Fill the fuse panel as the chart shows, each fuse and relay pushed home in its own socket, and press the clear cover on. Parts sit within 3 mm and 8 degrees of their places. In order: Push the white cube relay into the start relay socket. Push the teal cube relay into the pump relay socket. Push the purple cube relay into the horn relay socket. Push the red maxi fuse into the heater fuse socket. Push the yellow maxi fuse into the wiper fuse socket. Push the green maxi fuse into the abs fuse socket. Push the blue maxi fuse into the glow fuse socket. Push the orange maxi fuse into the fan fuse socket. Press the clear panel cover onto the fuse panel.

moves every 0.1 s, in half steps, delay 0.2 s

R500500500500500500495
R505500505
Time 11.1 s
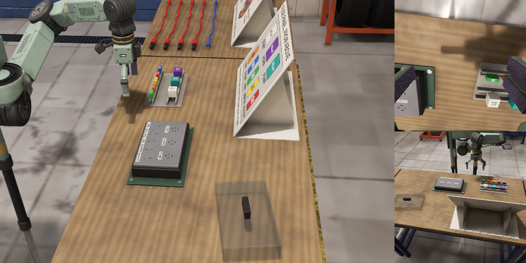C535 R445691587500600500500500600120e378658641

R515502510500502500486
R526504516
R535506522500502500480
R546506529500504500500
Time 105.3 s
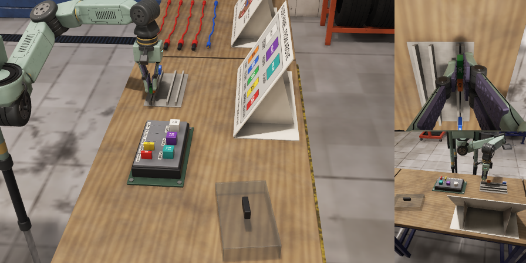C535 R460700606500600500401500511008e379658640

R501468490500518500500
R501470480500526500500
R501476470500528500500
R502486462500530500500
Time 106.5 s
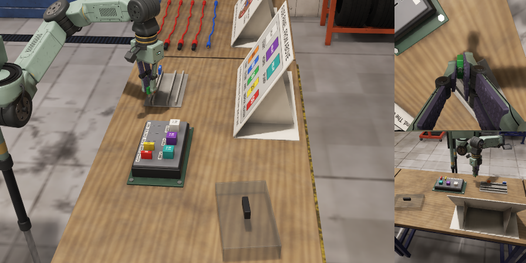C535 R461691584500600500425500567008e392657636

R504500446500538500500
R504502446500536500500
R504502448500536500500
R502500448500536500500
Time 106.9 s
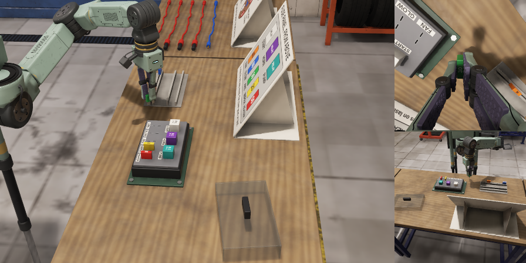C535 R462691572500600500447500585008e401657632

R502500450498536500500e534498479
R504500450498536500500
R503500452500536500500
R503500452500532500500
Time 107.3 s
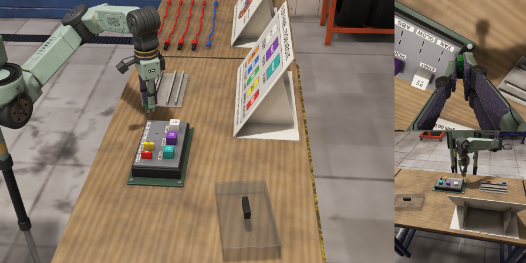C535 R463691561500600500472500596008e409658628

R503500454500532500500
R503500456500532500500
R502500458500528500500
R502500460498524500500
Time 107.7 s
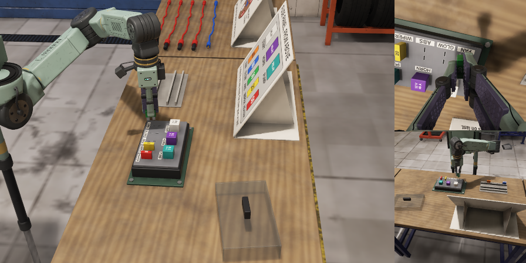C535 R463691551500600500496500600008e416658622

R502500462498522500500
R501500464
R501502468500504498500
R502504472
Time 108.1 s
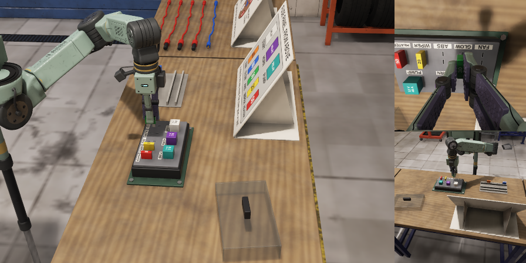C535 R464691543500600500511500599008e422659617

R502506476500500500500
R501508480
R500512486
R501512492
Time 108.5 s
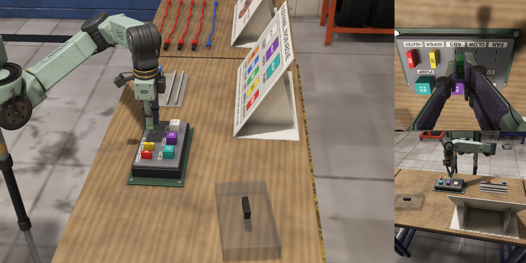C535 R464692537500600500511500599008e425658614

R501512496
R500508498
hold
hold
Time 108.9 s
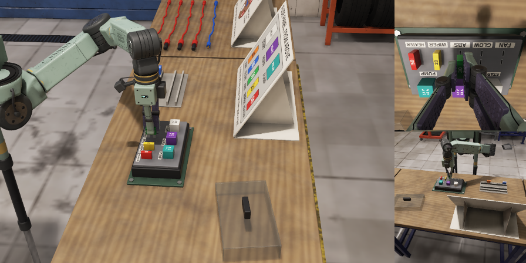C535 R464695536500600500511500599008e425659613

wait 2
R500502500500502500500
R500504500
R500506500
R500506502
R500506502
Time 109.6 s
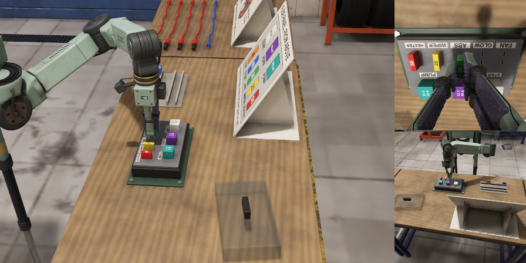C535 R464695536500600500512500599008e425660614

R500506500
R500506500
R500506500
R500506500
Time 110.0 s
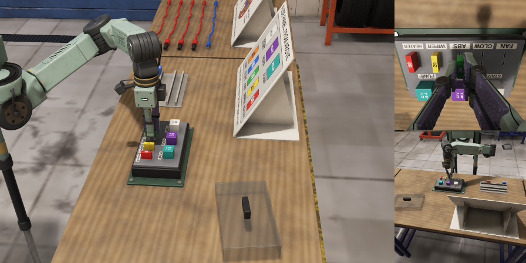C535 R464696536500600500512500599008e425660614

R500506500
R500506500
hold
hold
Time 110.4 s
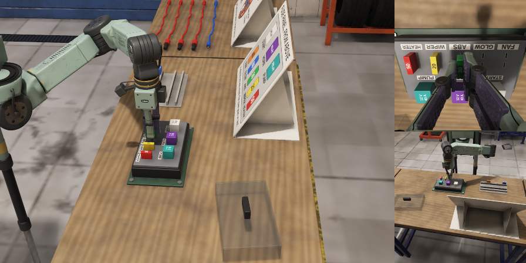C535 R464698536500600499512500599008e425661614

hold
R500502500
R500506500
R500508500
R500508500
R500510500
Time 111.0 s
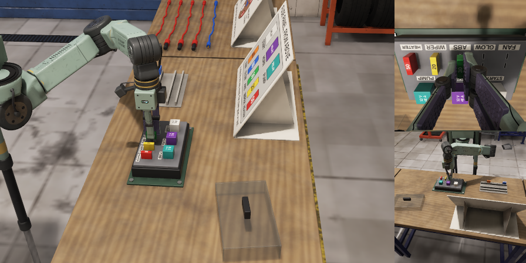C535 R464698536500600500512500599008e425661614

R500510500
R500512500
R500512500
R500514500
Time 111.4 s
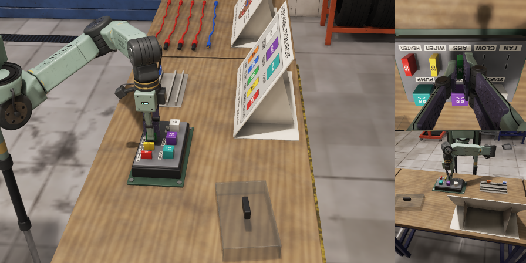C535 R464699536501600500512500599008e425662615

R500516500
R500518500
R500518500
R500516500
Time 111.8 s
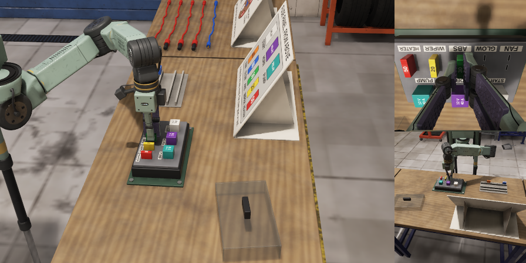C535 R464700536501600500512500599008e426662615

R500518500
R500520500
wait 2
R500516500
R500510500
R500504500
R500498500
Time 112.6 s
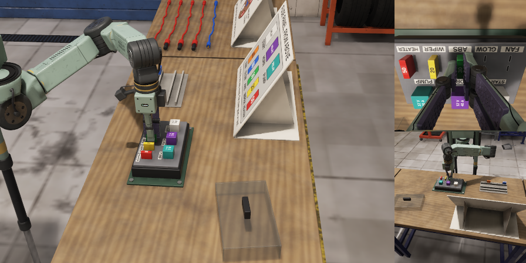C535 R464700536501600500512500599008e426662615

R500496500
hold
hold
hold
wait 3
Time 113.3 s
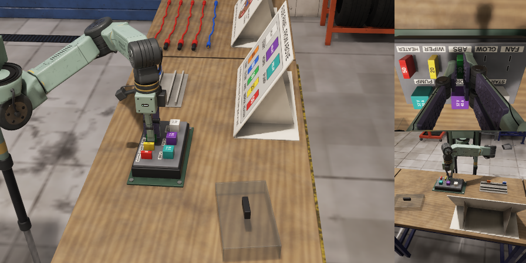C535 R464700536500600500512500599008e426662615

R500500500
hold
hold
hold
R500500500500500500514
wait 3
R500496500
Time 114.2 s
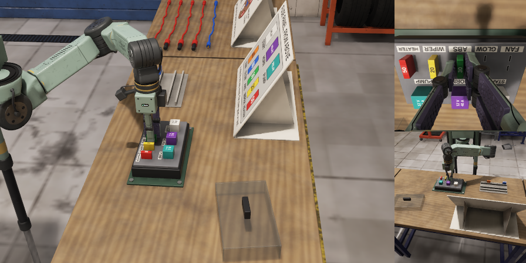C535 R464700536500600500512500599023e426662615

R500490500
R500482500
R498476500
R498476500
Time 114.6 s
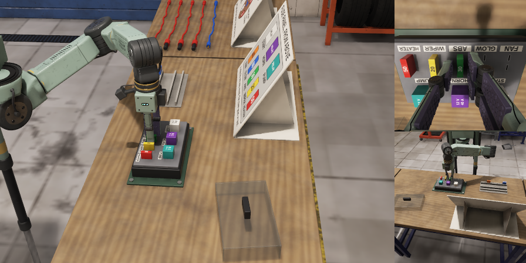C535 R464698536500600500512500599022e426661614

R500478500
R502484500
R500492500
hold
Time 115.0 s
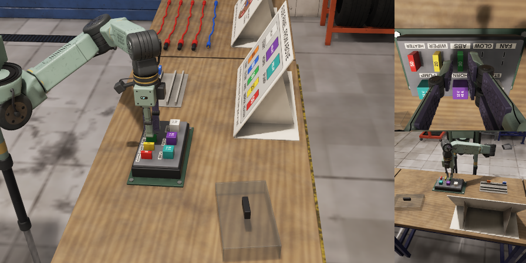C535 R464694536500600500512500599022e425659613

hold
hold
R501496506
R500490510
R501490518500498500500
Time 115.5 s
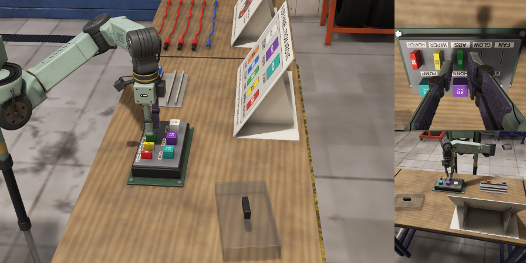C535 R464693536500600500512500599022e425659613

R500494524500496500500
R501496533500490500500
R501498536500484500500
R500500540500480500500
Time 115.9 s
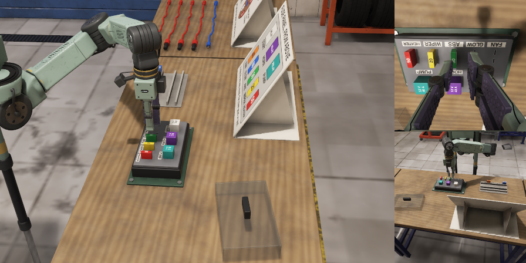C535 R464691542500600500508500600022e422659617

R499500544502478500500
R500500551502476500500e457480528
R500500555500476500500e447468528
R499498559500474500500
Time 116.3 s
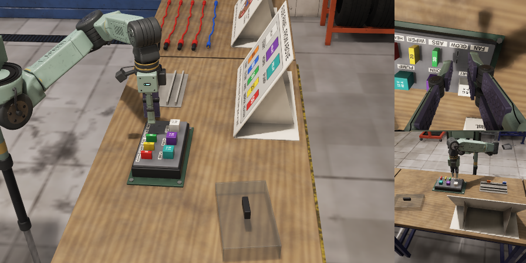C535 R464691550500600500494500600022e416657622

R499498561500472500500
R500500565500470500500
R502500567500468500500e456496526
R502500569500466500500
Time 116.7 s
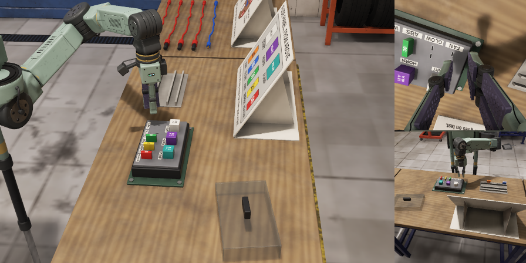C535 R464691562501600500474500597022e406655628

R501500573500466500500
R501502575500466500500
R501502575502464500500
R501500577502464500500
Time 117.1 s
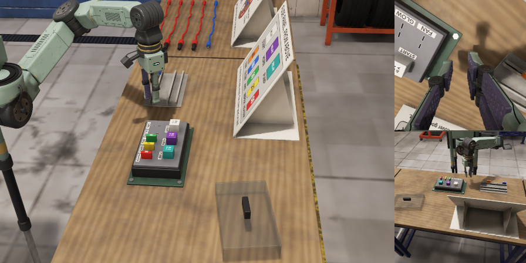C535 R464691578501600500451501587022e396655634

R500498579500464500500
R500500579500464500500
R500500581502462500504
R499500577502462500500
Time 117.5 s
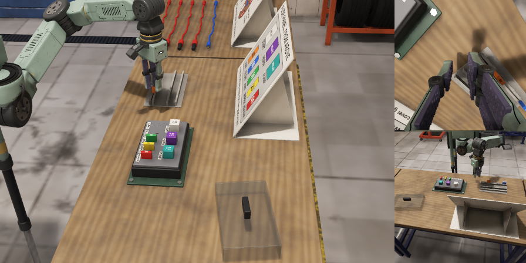C535 R464691594501600500430501571022e388656637

R499500577500464500500e469492505
R500500579500464500500
R502498577500464500497
R503498573502466500500
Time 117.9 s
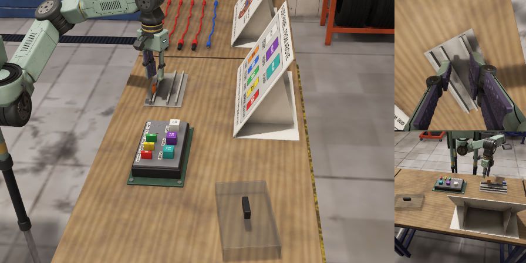C535 R464691611500600500413500549026e381655639

R501500571502466500500
R500502569502468500500
R500500567500470500500
R500500565500478500500
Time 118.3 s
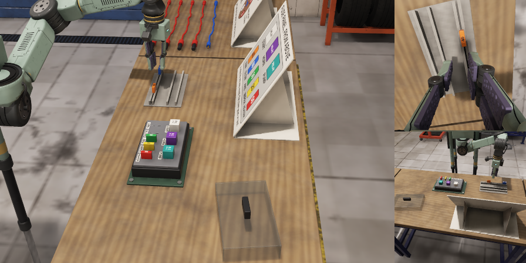C535 R464691629500600500402500522023e379655639

R501502563502488498500
R502510555502496498500
R501518549
R501530536
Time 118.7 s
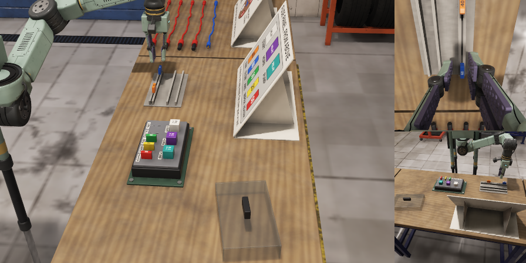C535 R465692641500600500401500511023e378656640

R501538522
R499538510
R499536504
R500532500
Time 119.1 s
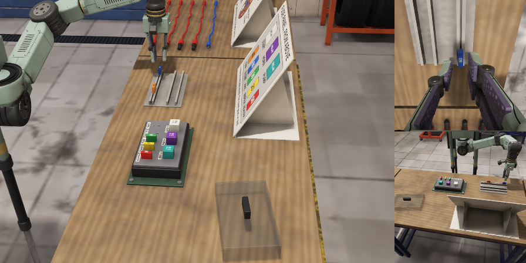C535 R465698648500600500401500511023e377660642

R500530498
R500526500
R500520500
R500510500
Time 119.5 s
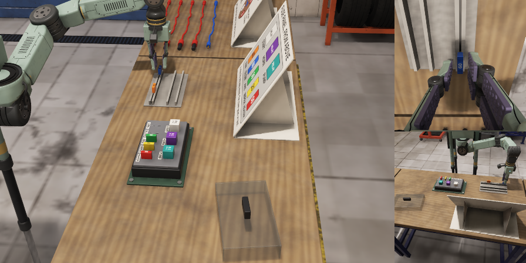C535 R465706648500600500401500511023e376663643

hold
hold
R500500500500500500477
hold
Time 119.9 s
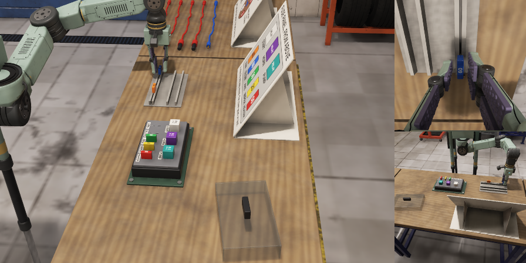C535 R465707648500600500401500511023e376664643

hold
hold
hold
hold
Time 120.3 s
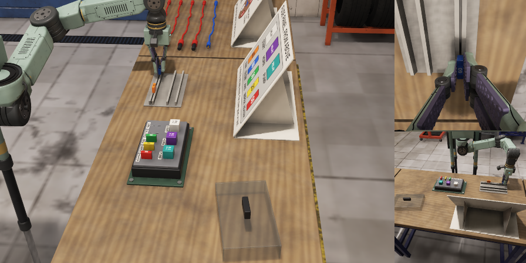C535 R465707648500600500401500511008e376664643

hold
hold
hold
hold
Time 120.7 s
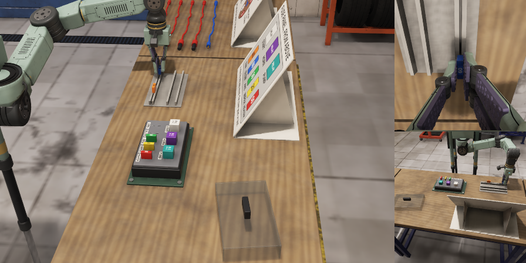C535 R465707648500600500401500511008e376664643

R500492500
R500484500
R500478500
R500474500
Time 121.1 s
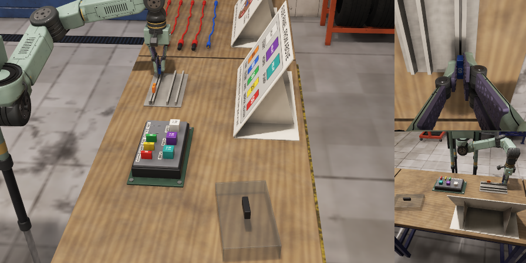C535 R465706648500600500401500511008e376663643

R500470500
R500466498
R501462496
R500462490500502500500
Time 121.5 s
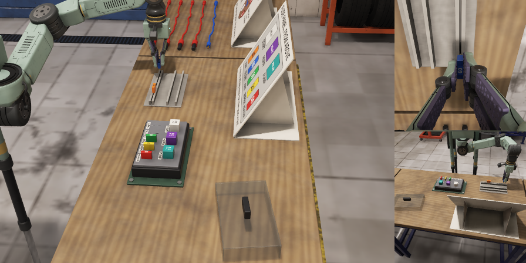C535 R465699648500600500401500511008e377660642

R499464478500508500500
R499472464500518502500
R501482454500524502500
R500494445500528500500
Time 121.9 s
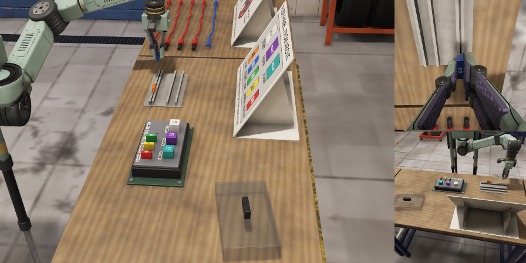C535 R464692643500600500402500518008e378657640

R499500439500530500500
R499500437498532500500
R500500435498534500500
R500500433500534500500
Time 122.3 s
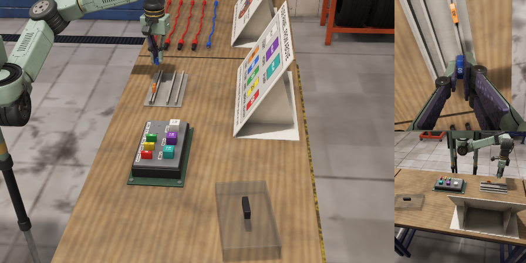C535 R464691631500600501408500539008e379656640

R500500431500534502500
R501502429498536502500
R501502429498536500500e517498494
R501500427500536500500
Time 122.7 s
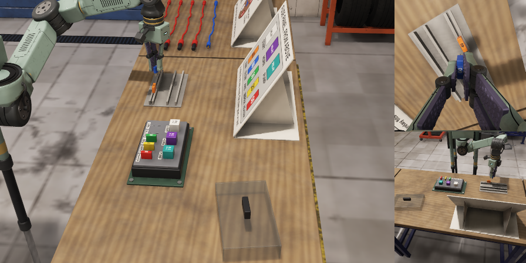C535 R465691614500600500423500564008e382657639

R501498425500538500500
R499500423498538500500
R499500425498538500500
R501500427500536500500
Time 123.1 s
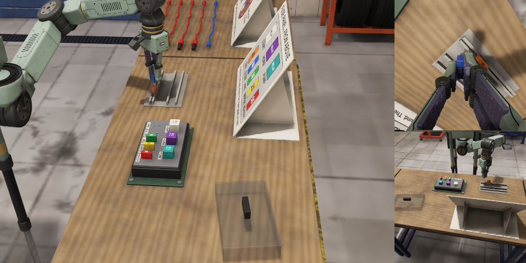C535 R465691600500600500441500581008e387657638

R501500427500536500500
R499500429500536500500
R498500431498536502500
R500500431498534502500
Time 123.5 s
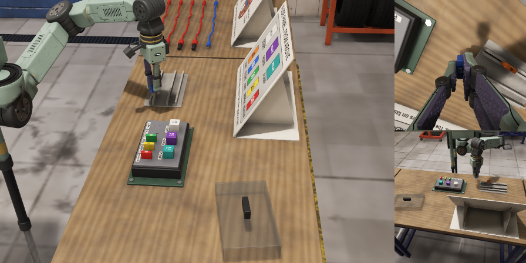C535 R465691582501600501468499595008e395657635

R502500434500532500500
R502500436500532500500e538494479
R501500441500532500500
R501500441498530500500
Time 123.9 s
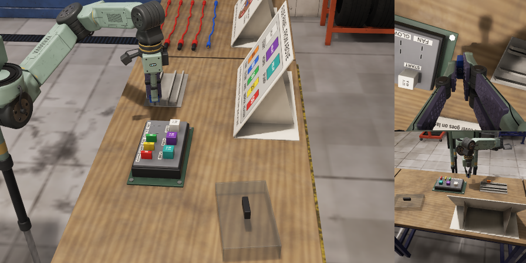C535 R465691568500600501492499600008e404657630

R500500443498526500500
R500500447500522500500
R499500453500512500500
R501500456
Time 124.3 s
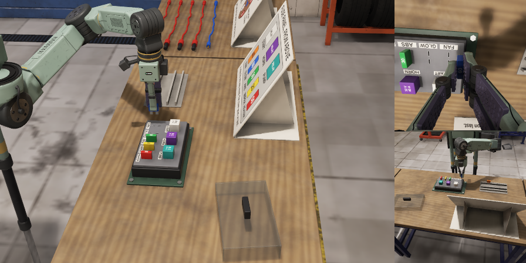C535 R465691557500600501510499599008e411656625

R502502460
R501506466
R498508471
R500510476
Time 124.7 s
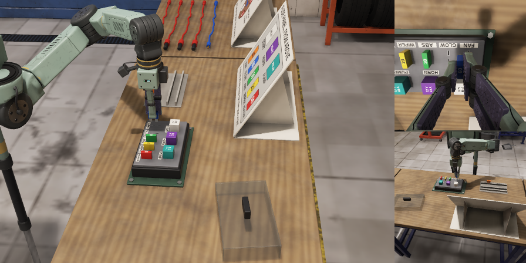C535 R465692548500600500511500599008e416655621

R500514484
R501514492
R500508498
hold
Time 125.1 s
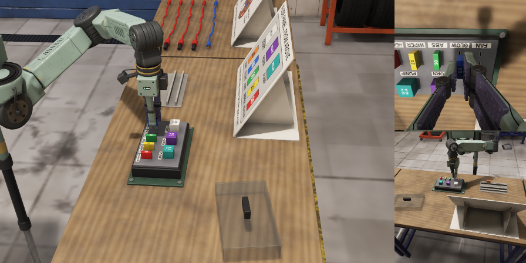C535 R465694546500600500511500599008e418656619

hold
R500500500500502500500
R500502500
R500504500
R500506500
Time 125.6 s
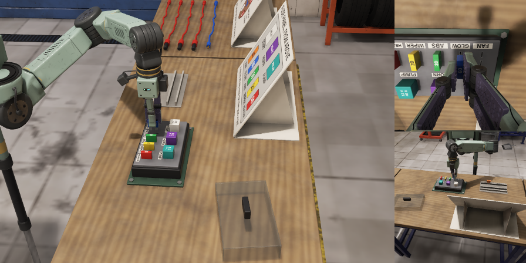C535 R465695545500600500511500599008e418656619

R500506500
R500506500
R500506500
R500506500
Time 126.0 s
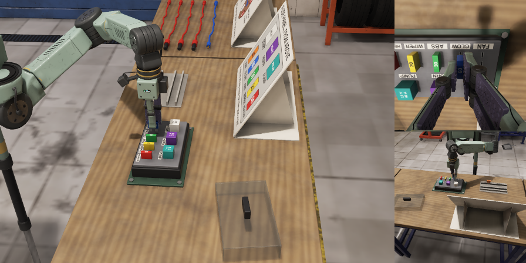C535 R465696545500600500511500599008e418657619

R500506500
R500506500
R500506500
R500506500
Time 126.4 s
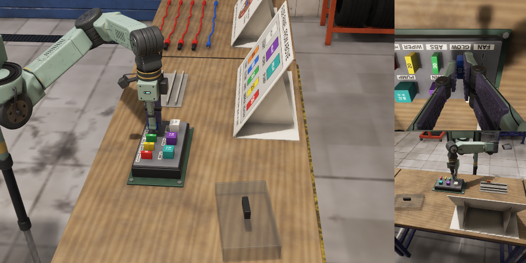C535 R465697546500600500511500599008e419657620

R500506500
hold
hold
hold
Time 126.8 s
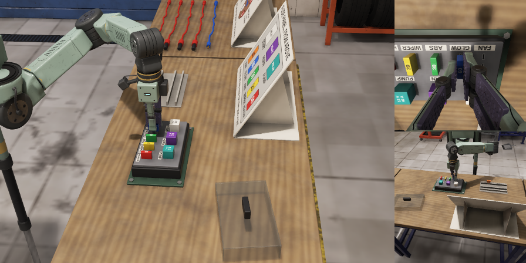C535 R465698545500600500511500599008e419658620

R500504500
R500508500
R500510500
R500510500
R500510500
R500512500
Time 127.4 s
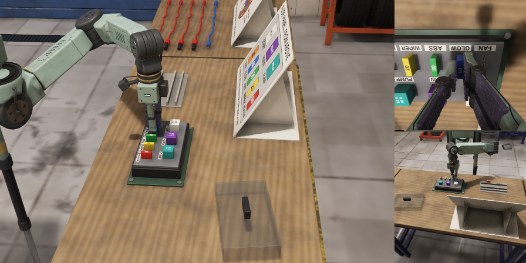C535 R465699545500600500511500599008e419658620

R500512500
R500514500
R500516500
R500518500e498502502
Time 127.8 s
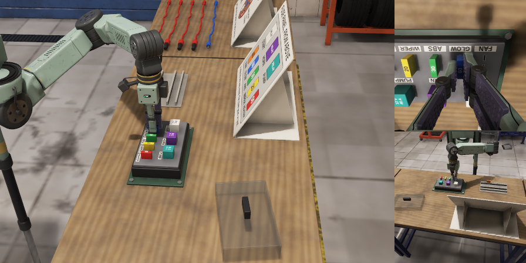C535 R465699545500600500511500599008e419659620

R500518500
R500516500
R500518500
R500520500
